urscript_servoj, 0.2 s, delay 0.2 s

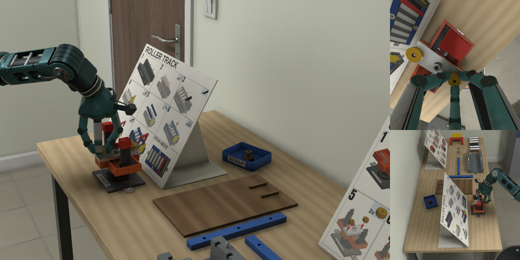R joints 77 9 94 34 -81 122, 223 -363 95, -1 0 -100, -95 31 1, 19, tips 0 -18 152, 15 9 152, -16 9 152. Torso joints 840. Base. Camera -615 -1254 646, 75 54 -38, 59 -81 1
servoj([1.3480, 0.1557, 1.6369, 0.5862, -1.4218, 2.1305])
rq_move(222)
set_thumb([0.000, -0.018, 0.152])
set_index([0.015, 0.009, 0.152])
set_middle([-0.016, 0.009, 0.152])
set_torso([0.840])
set_base([0.000, 0.000, 0.0000])

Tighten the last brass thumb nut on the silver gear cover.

servoj([1.2347, 0.0708, 1.7431, 0.1527, -1.1341, 2.9135])
rq_move(247)
set_thumb([0.000, -0.005, 0.147])
set_index([-0.002, -0.001, 0.143])
set_middle([-0.001, 0.001, 0.144])
set_base([0.000, 0.000, 0.0001])
